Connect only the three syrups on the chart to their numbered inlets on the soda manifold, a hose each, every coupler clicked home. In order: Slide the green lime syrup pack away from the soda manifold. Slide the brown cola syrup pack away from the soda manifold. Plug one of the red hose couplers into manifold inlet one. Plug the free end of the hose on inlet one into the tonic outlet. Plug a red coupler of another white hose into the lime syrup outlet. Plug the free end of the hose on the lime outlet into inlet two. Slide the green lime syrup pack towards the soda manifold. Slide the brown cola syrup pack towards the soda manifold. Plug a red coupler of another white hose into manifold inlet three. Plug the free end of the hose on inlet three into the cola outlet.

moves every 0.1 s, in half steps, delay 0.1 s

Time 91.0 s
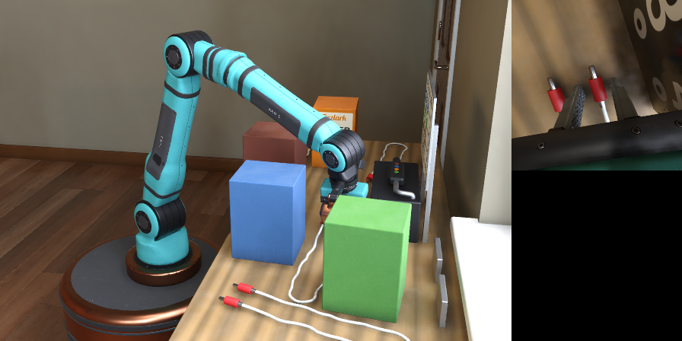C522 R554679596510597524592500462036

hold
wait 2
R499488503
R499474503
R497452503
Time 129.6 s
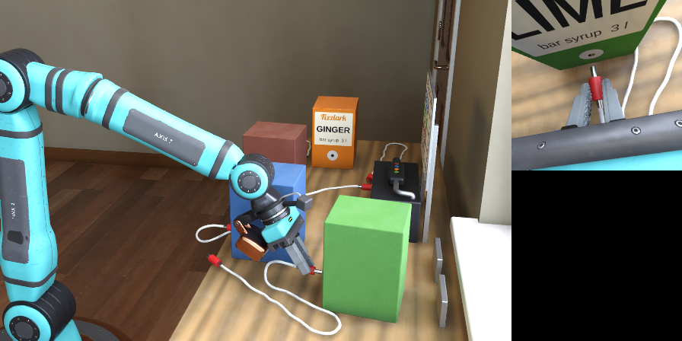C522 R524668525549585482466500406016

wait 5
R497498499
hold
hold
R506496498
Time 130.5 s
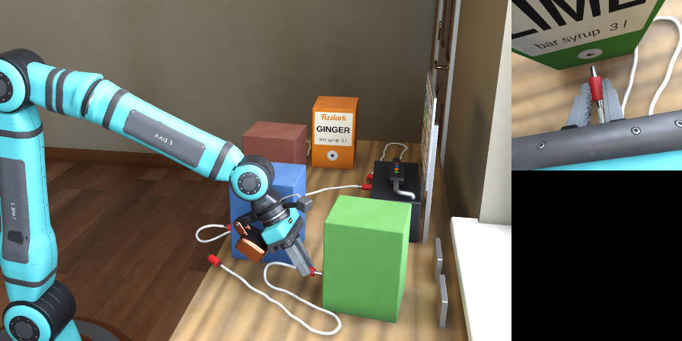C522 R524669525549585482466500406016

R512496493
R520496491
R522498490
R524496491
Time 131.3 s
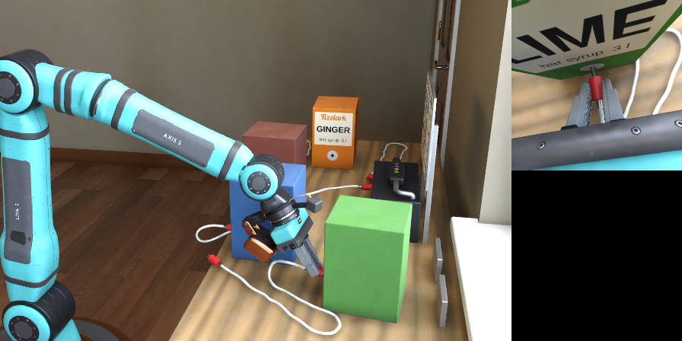C522 R528668523548586482466500406016

R521504492
R511500496
R508500497
R500498500
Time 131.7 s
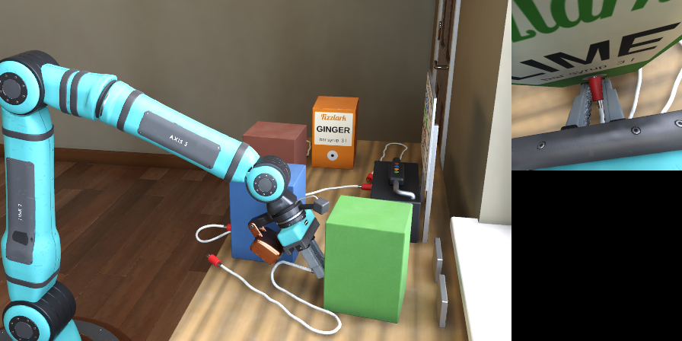C522 R532668522548586482466500406016

R494498502
R492498503
hold
hold
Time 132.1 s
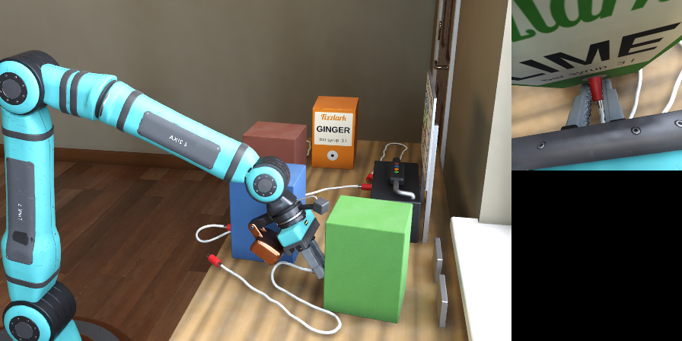C522 R532668522549585482466500406016

R496498500
R500498500500500500517
hold
R500498500
hold
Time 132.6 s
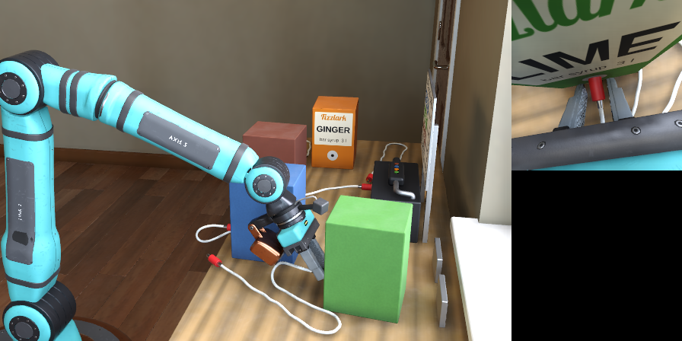C522 R532668522550585482466500406033

R496496501
R487488505
R476476509
R466460512
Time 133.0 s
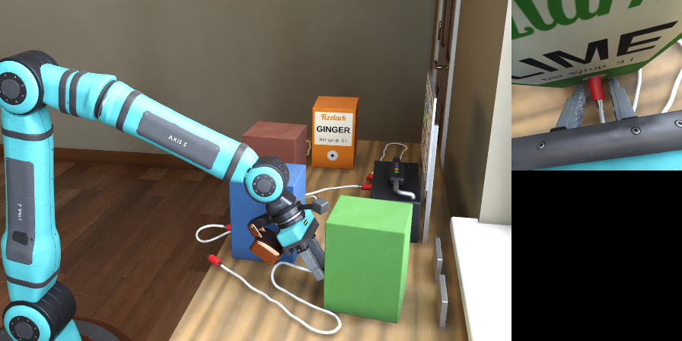C522 R531668522550585482466500406033

R464444513
R466434512
R472432510
R479448508
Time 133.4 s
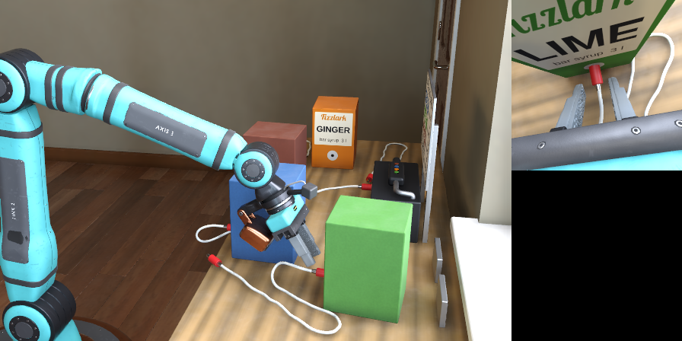C522 R526659524550585482466500406033

hold
hold
hold
hold
R479484508507506512509
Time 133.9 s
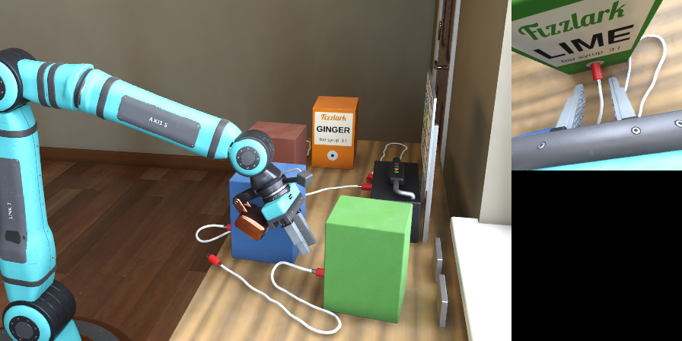C522 R524655525550585482466500406033

R456468514512514526500
R426452524520522542500
R404446529526530554500
R389448535533534562500
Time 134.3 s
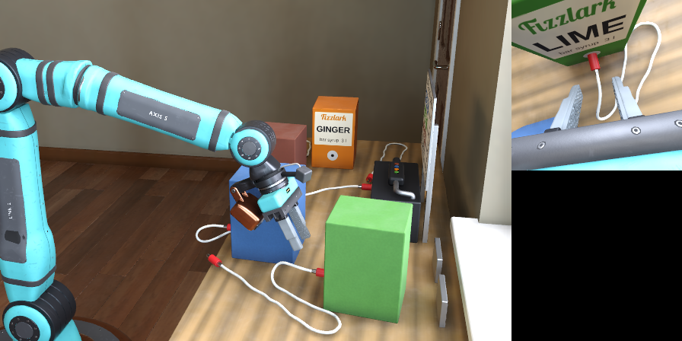C522 R519651526539591484460500408042

R382452542539536568500
R380456543544536567500
R380458546546536566500
R387460545548536562500
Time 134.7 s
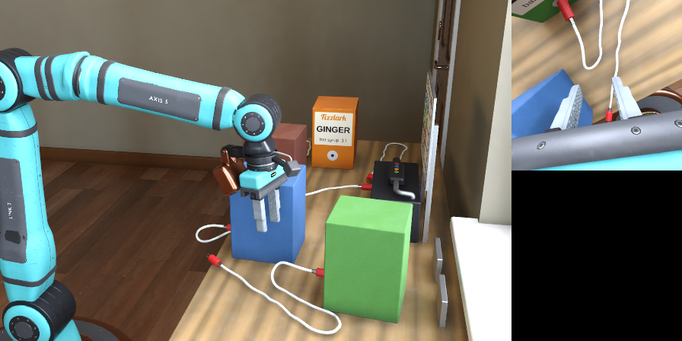C522 R500643532504600499443501418042

R395460544547534554500
R409464539543528547500
R426470532537524536500
R451478522526514525500
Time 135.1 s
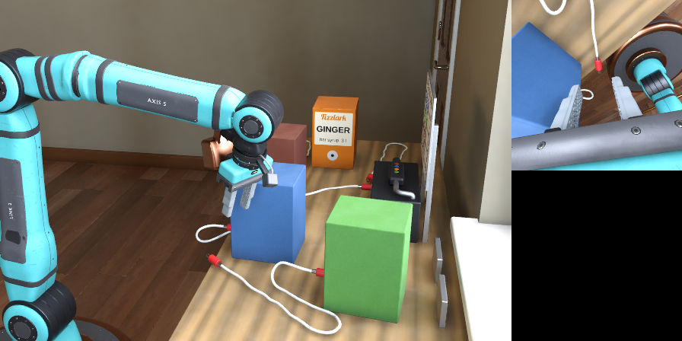C522 R483637539476593526428501431042

R474488511
hold
hold
hold
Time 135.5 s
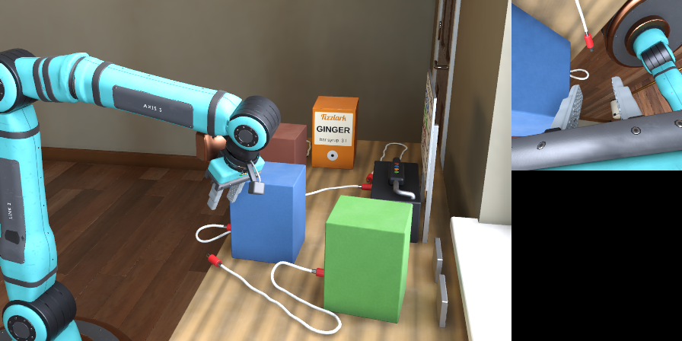C522 R477635542468587538424500435042

hold
R492518512500506500500
R486542522500510500500
R482570534500516500500
R479588542500518500500
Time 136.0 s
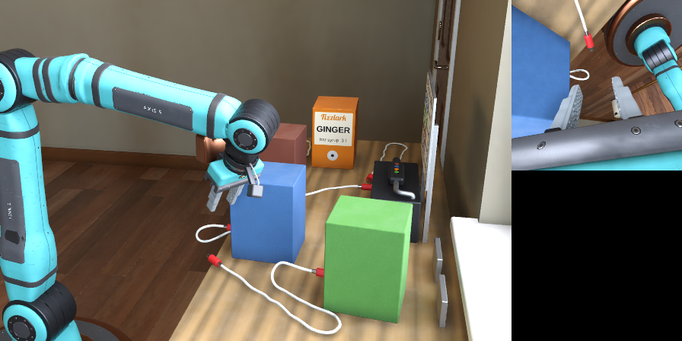C522 R477638543469586539422500437042

R480596543500518500500
R480596537498516499500
R481584531498514499500
R483572525499512497500
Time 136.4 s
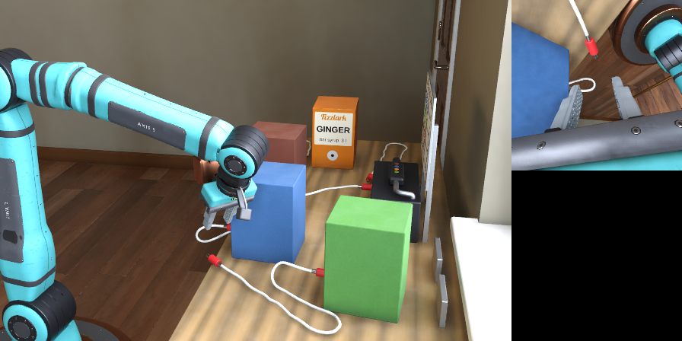C522 R474651549472586542417500444042

R488546516501508498500
hold
hold
hold
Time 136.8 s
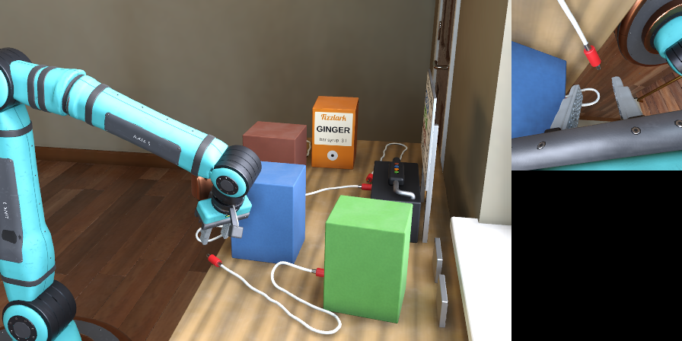C522 R472662553475587543414500450042

hold
R498534503
R498568503498498499500
R498584503
R497570501
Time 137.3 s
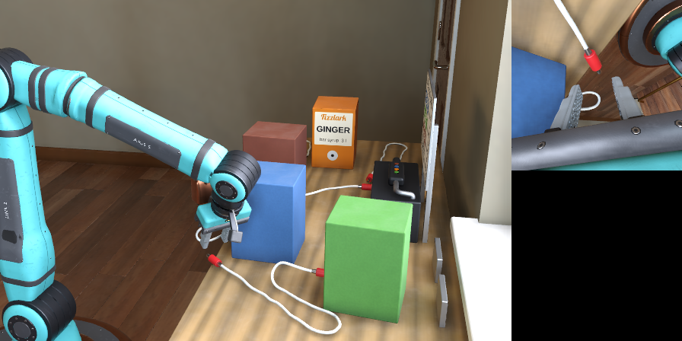C522 R472667553475587543414500450042

R498544499
R498528499500500500500
hold
hold
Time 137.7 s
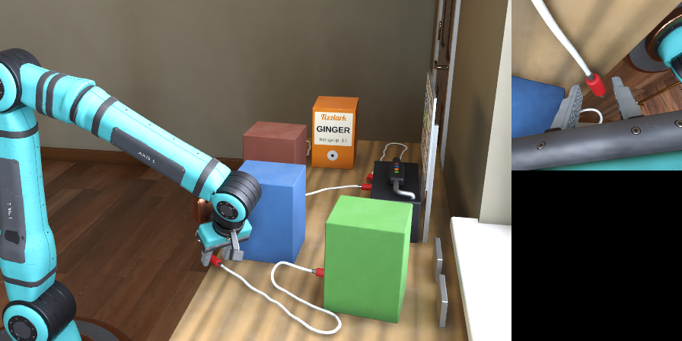C522 R472677553475587543414500449042

R497500501
R497498501500500500460
R497498501500500500460
R499498502500500500471
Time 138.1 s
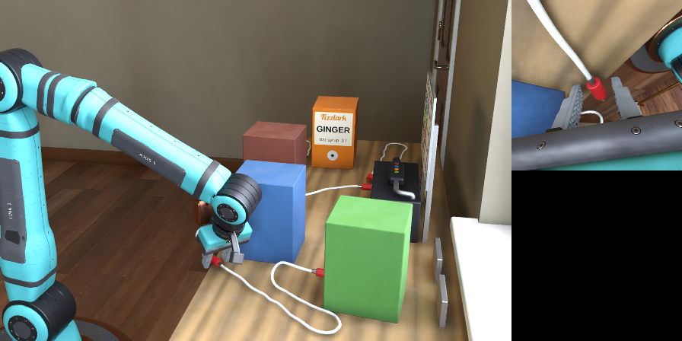C522 R472678553475587543414500449030

hold
R499496502
R497482501
R497466501
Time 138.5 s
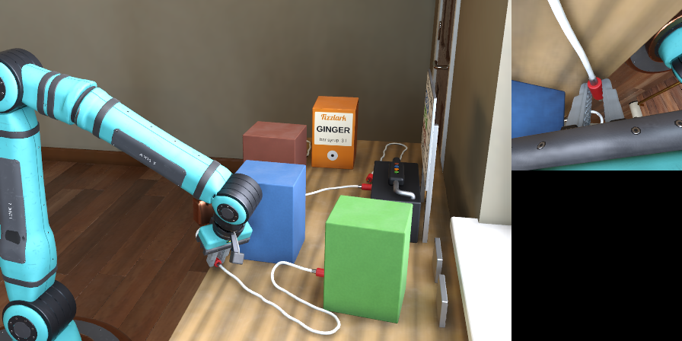C522 R472677553475587543414500449016

R497442501
R499430502
R499442502
hold
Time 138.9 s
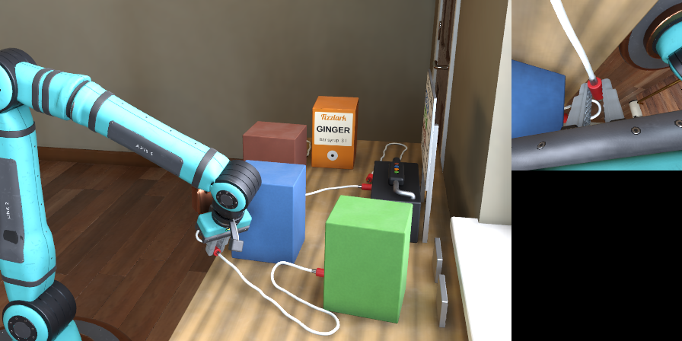C522 R472669553475587543414500449016

hold
hold
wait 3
R497492501
R500466500
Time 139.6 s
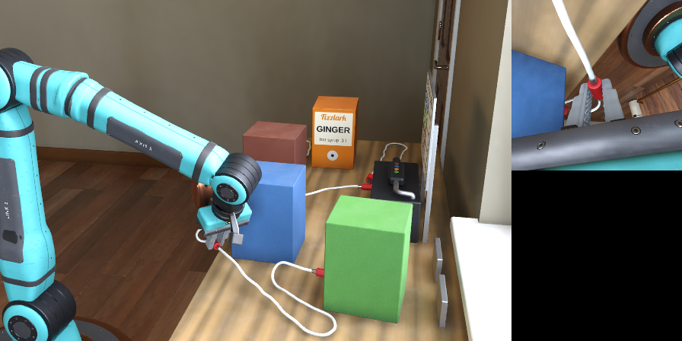C522 R472666553475587543414500449016

R504436498
R510412492
R522402483
R545400467
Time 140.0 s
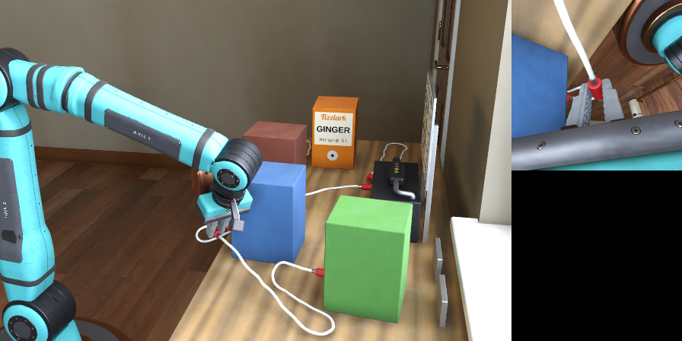C522 R473657552475587543414500449016

R572404450
R597408439500504500500
R612414436499510502500
R624418448499522502500
